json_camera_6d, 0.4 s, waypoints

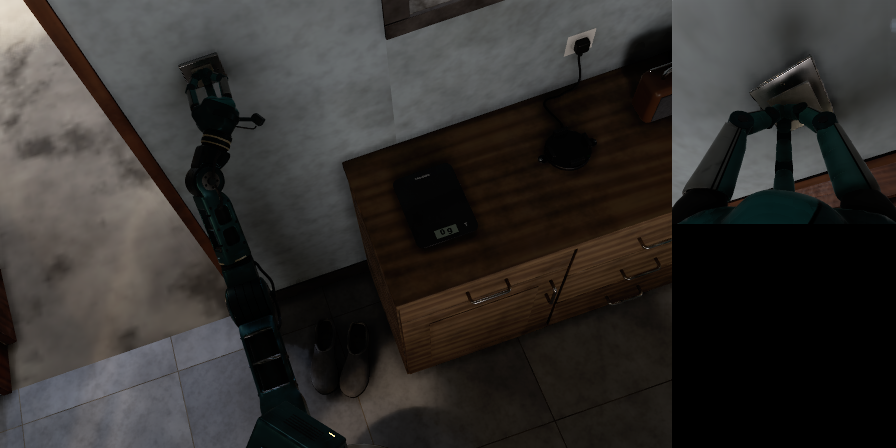R -279 -314 1572, -29 -83 48, -75 51 42, 0, tips 0 -6 152, 5 3 152, -5 3 152. Camera 2588, -13 -43 -89
{"arm": {"position": [-0.279, -0.314, 1.572], "rotation": [0.592, 0.235, 0.771, -0.751, 0.508, 0.422], "gripper": 0.000, "thumb": [0.000, -0.006, 0.152], "index": [0.005, 0.003, 0.152], "middle": [-0.005, 0.003, 0.152]}}

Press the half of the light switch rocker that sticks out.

{"arm": {"position": [-0.275, -0.303, 1.570], "rotation": [0.592, 0.236, 0.770, -0.750, 0.510, 0.421], "gripper": 0.040, "thumb": [0.000, 0.014, 0.138], "index": [-0.023, -0.013, 0.127], "middle": [0.023, -0.013, 0.127]}}
